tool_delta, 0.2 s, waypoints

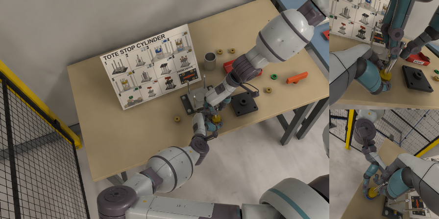R 77 1211 604, 0 100 1, -96 0 -28, 3, tips 23 44 153, 34 68 155, 9 67 154. L 71 1314 602, 64 64 42, 55 0 -84, 22, tips 22 -28 153, 23 -84 154, 9 -56 79. Base. Camera 1350, -11 89 45, 99 12 0

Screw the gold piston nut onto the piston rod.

R499500500500500487497t499520493i497487495m499492496 L501499501500500500485t502477494i503523493m500500500 B500500500
